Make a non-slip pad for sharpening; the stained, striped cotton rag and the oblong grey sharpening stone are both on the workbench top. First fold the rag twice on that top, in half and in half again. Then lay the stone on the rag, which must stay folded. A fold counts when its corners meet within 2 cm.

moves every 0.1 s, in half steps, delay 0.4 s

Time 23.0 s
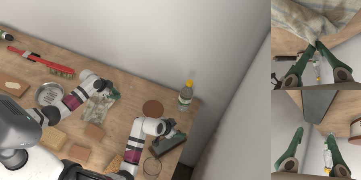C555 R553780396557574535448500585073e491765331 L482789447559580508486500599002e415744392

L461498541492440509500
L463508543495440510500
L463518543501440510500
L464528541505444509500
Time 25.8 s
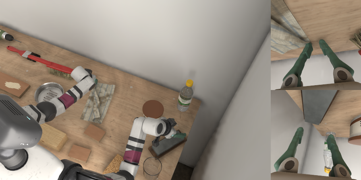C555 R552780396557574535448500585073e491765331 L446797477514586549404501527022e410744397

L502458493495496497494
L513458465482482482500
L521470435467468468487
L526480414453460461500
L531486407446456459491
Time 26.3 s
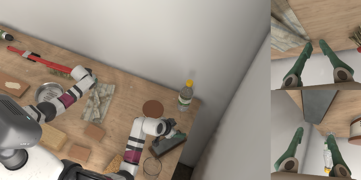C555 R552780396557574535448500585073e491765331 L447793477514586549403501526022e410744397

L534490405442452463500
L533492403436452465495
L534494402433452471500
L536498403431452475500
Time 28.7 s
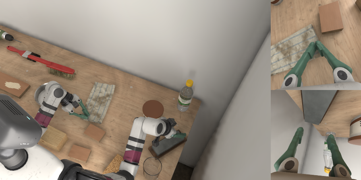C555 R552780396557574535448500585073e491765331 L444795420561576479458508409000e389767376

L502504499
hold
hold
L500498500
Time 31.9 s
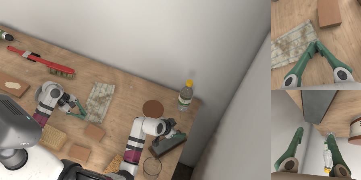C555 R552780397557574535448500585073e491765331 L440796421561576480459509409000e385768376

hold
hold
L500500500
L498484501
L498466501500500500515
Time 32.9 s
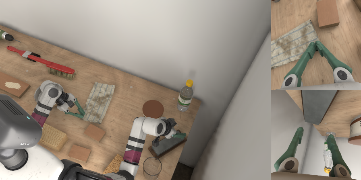C555 R552780396557574535448500585073e491765331 L439793421561576480459509409000e384768376

L516502494500500503500
hold
hold
hold
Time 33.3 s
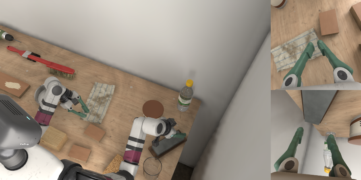C555 R552780396558574535448500585073e491765331 L445787419558579478457506410016e393766377

hold
L481508508500500494460
L462516517504498489460
L458524515502498490460
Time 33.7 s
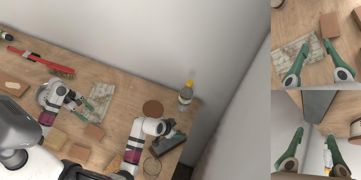C555 R552780396557574535448500585073e491765331 L447787418557579478457506410046e395765376

L465528509
L475526505500500500460
L486522502501500502462
L492520499
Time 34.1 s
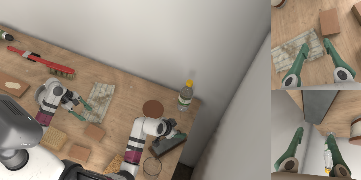C555 R553781396557574535448500585073e491765331 L444789420560577479458508410046e389767377

L494516500
L496510501
L497504500
hold
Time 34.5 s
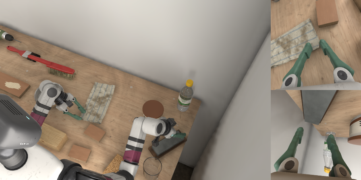C555 R552780396557574535448500585073e491765331 L438795421561576479458509410020e383768376

L500498500
L500482500
L503464497500500500519
L516456494498500501500
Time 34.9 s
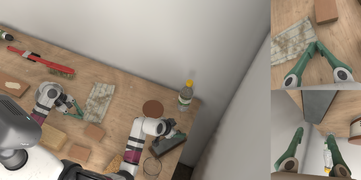C555 R552780396558574535448500585073e491765331 L437797421561576480458510410000e382769376

L532460491498502504540
L542474488498502507539
L544490486498502507538
L531500490
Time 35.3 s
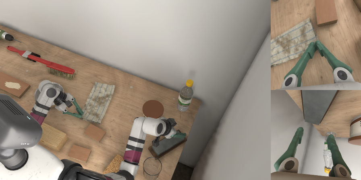C555 R553780397557574535448500585073e491765331 L437793421561577480458509410000e382768376

L515500495500500503500
L504500499
L500500500
hold
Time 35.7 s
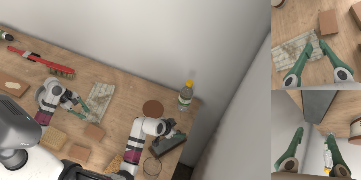C555 R553780396557574535448500585073e491765331 L445787418558579478457506410025e392766377

hold
L498520501500498500500
L497540503
L496544501500498500500
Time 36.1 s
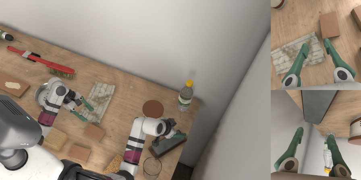C555 R552780396558574535448500585073e491765331 L447787418557579478457506410046e395765376

L498536501500498500487
L502520506
L505506512500498500473
L506504516
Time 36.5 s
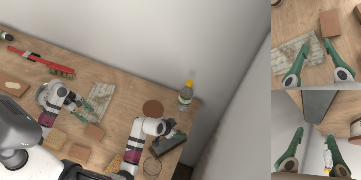C555 R553780396557574535448500585073e491765331 L447792418557579478458506410046e394766375

L508506519502500499463
L508506519
L510506521
hold
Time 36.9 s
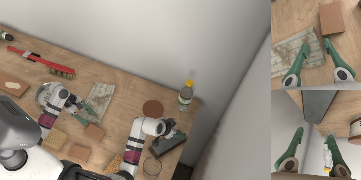C555 R552780396558574536448500585073e491765331 L447796419557579478459505409045e394766375

L504504505
L500502500501500502497
hold
hold
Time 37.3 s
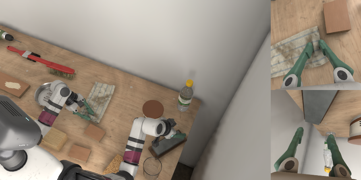C555 R552780396558574535448500585073e491765331 L448797422557579479459506409013e394765378

hold
hold
hold
hold
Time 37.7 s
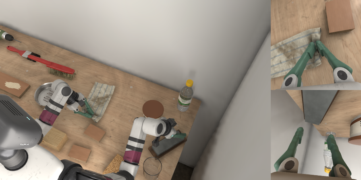C555 R553780396558574535448500585073e491765331 L449797423557579479458506409002e394765379

hold
hold
hold
hold
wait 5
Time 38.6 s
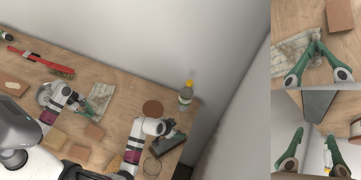C555 R552780396557574535448500585073e491765331 L449797423557579479458506409002e394765379

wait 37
L500500500
L501486504502498499500
L502472509504496499500
L503468510506498500500
L504470507504498502500
L502480506503498500500
L501490502
hold
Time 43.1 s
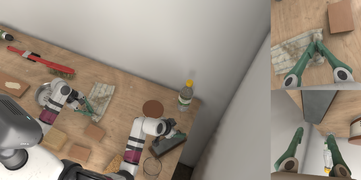C555 R552780396557574535448500585073e491765331 L449793424558580482460508409002e394764379

hold
L500500500
hold
hold
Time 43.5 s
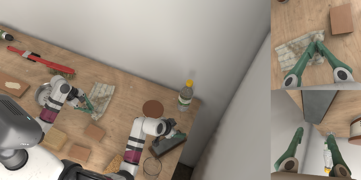C555 R553780396557574535448500585073e491765331 L450789425558580484461510408002e395764380

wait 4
L500500500
hold
hold
hold
L505484515510496502500
L510468533521490503500
L516462552527484503500
L519464565528482508500
L523474575527480513500
L524490580524480516500
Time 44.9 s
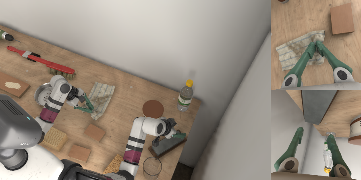C555 R552780396557574535448500585073e491765331 L450788427557581487462512408002e396763380

L524510580516484518500
L521524574510486521500
L515536561506488519500
L511544543502492514500
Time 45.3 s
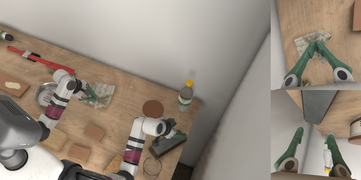C555 R552780396558574535448500585073e491765331 L454781440553584510472528408002e403759383

L505544527499494511500
L503538516498496507520
L501524507
hold
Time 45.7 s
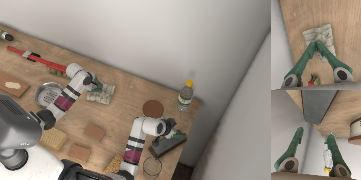C555 R553780396558574535448500585073e491765331 L459786456539590521477532408002e409749391

hold
hold
hold
hold
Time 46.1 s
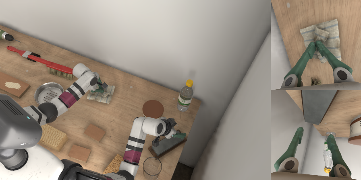C555 R552780396557574535448500585073e491765331 L460793460533592521478529407002e411744395

hold
L501500504503500500500
L508494528510498497500
L513488552516498491500
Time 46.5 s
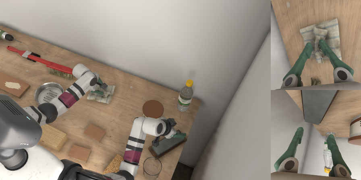C555 R552780396557574535448500585073e491765331 L460794460533592521478530407022e411744395

L512488553519498489500
L510494542520498486500
L509502532517498486500
L507506526515498487500
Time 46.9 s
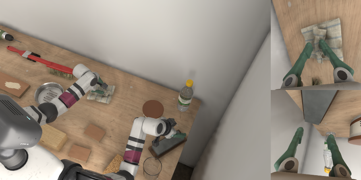C555 R552780396557574535448500585073e491765331 L461793462534591525479533408022e412743396

L503510519512500492500
L502516511507500496500
L502510506
hold
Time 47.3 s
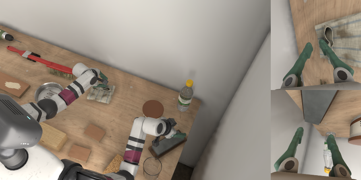C555 R552780397557574535448500585073e491765331 L464792472542583536484546413022e411741398

hold
hold
L497480497501504504503
L496458493503512510511
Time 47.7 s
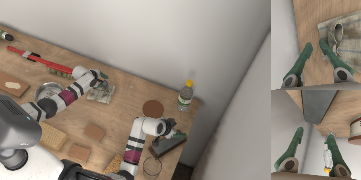C555 R553780396557574535448500585073e491765331 L464794475545579541486552416022e411741399

L496450483510530523500
L493452474515548539520
L490468467519562550500
L490488464519572552522
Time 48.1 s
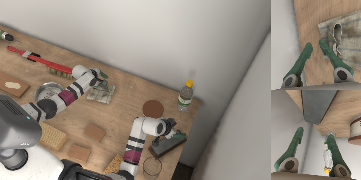C555 R553780397557574535448500585073e491765331 L464791475544580541483552417022e411742399

L488502465516576552500
L490508467513578552513
L490514467509580550500
L488518468505580546509
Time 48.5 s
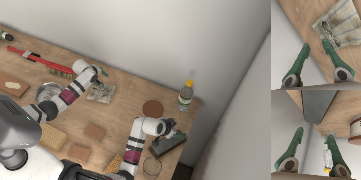C555 R552780396558574535448500585073e491765331 L462783469534587536439550439042e412742397

L492516472503568537500
L493514480501552528500
L494508487499534520500
L496504493499518508500
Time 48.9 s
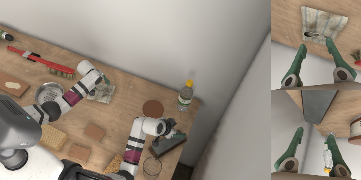C555 R552780396558574535448500585073e491765331 L460786461519594529403523492061e416741395

L500500497500506503500
hold
hold
hold
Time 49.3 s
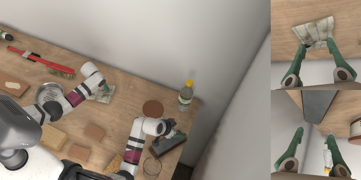C555 R553780396557574535448500585073e491765331 L458788457510596524404504526065e418739394

L521502485491502489460
L542508472484504482460
L537522476486502483460
L524536488491500489500
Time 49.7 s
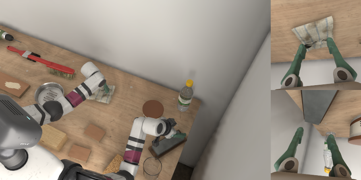C555 R552780396557574535448500585073e491765331 L459788457510597524404503527065e418738394

L514528504502500493460
L508512519510500494460
L506504529516500494460
L509500535522498495467
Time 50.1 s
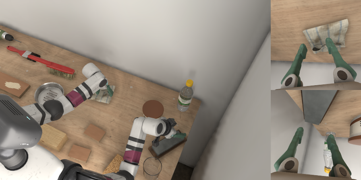C555 R553780396557574535448500585073e491765331 L465792453520597515405515528055e419737395

L510498536525498495500
L510498536526498493500
L510498536526498491500
L509498535526496491500
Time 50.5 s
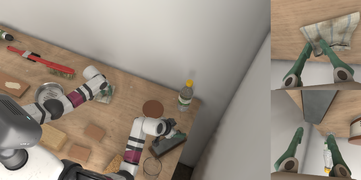C555 R552780396557574535448500585073e491765331 L467795457524594523406517529020e419736395

L506502529523496493500
L504508520520498496500
L502508511515500495500
L501506504507500496500
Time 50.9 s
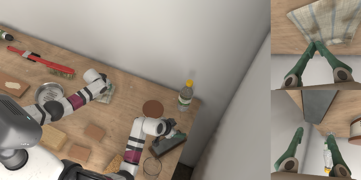C555 R553780396557574535448500585073e491765331 L470794465529587540406517531000e419738394

hold
L500502500
hold
hold
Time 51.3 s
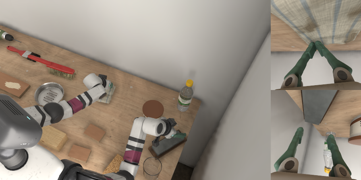C555 R553780396557574535448500585073e491765331 L471796469531580551407516532000e419739393

L500480500
L494462502
L471466506497500505500
L446478514494498511500
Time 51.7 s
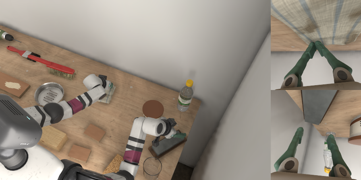C555 R552780396557574535448500585073e491765331 L471796469532580552407517532000e419740393

L430490520492498512500
L427500523492498512500
L437518522495498510500
L454530521499498508500
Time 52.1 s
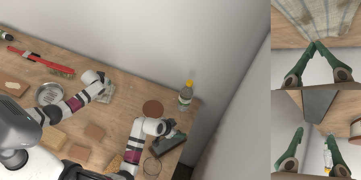C555 R553780396557574535448500585073e491765331 L467790470529581550406514531000e417742392

L476530515502498506500
L494522508504498502500
L500518503
L501514502
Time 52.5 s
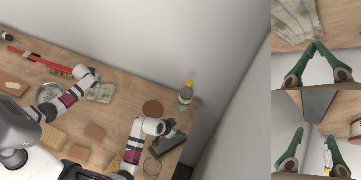C555 R552780397557574535447500585073e491765331 L453792475522585547405508529000e411744396

hold
hold
hold
L500500500
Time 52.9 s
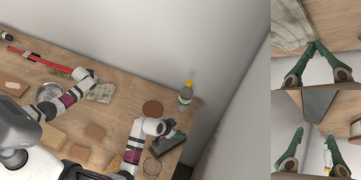C555 R553780396557574535448500585073e491765331 L451797477520585549404506529000e410744397

L500490500
L499476498
L496460498
L493452495497500503500
L482452489491500508500
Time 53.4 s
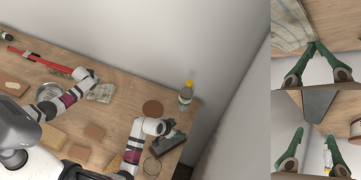C555 R553780396557574535448500585073e491765331 L451796477520585549404506529000e411743397

L472456482486498512500
L470464484486498512500
L474472488489498509500
L482482492492498507500
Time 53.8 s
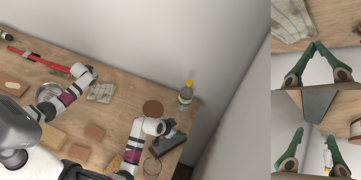C555 R552780396557574535448500585073e491765331 L450788476519586548404505529000e410744397

L492490494495500504500
hold
hold
L498500501
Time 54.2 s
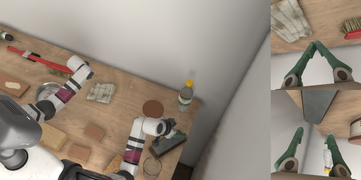C555 R552780396557574535448500585073e491765331 L444781473512591541404501527000e409744398

hold
hold
hold
R479500473503512500510 L486486499499500498515
R460500447506522500500 L472468501499500496539
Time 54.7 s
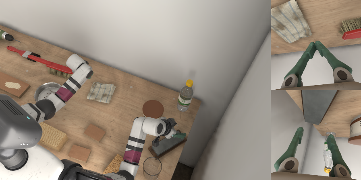C555 R553780396557574535448500585073e491765331 L443780472511591539404500527000e409743399

R455496444503524497500 L457454500500500494500
R461496454499522496500 L448446500499502493540
R475500471497516497500 L439442502499502490540
R490502488499510498500 L433442505501502489540
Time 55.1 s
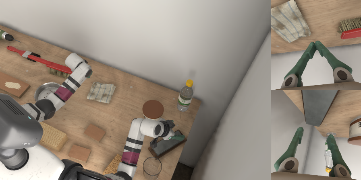C555 R550781393559574533453499588073e489766330 L441778473512591539404501527000e408743399

R498502494 L427444504502504487540
L422446504504504486534
R499500498499500498500 L415454502502502487500
L412462502502502490500
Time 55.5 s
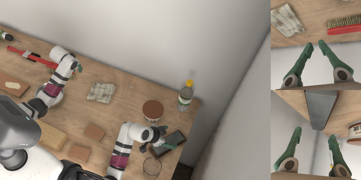C555 R543780384565572525465499594083e478770327 L429766473519590539404507528022e400746402

L422474501
L440484501
R503500500 L464492502
L484496500
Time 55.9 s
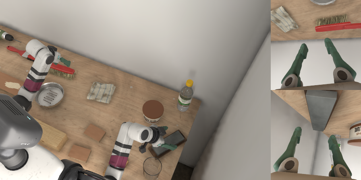C555 R542780384565572524466500594083e477770327 L412755474527587542406515531058e381747408

L496498501
hold
hold
hold
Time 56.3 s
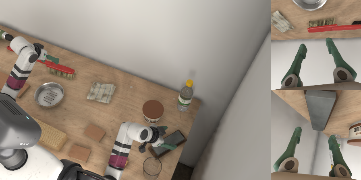C555 R542780384565572524466500594083e477770327 L400752474529586542406516531060e364745409

R499518498
R499536498
R500542500
R500538500
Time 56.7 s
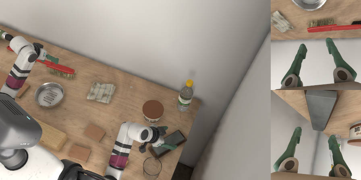C555 R543780384565572524466500594083e477770327 L400751474529586541406516531060e363744410

R499534498
R497526500
R500516500
R500506500
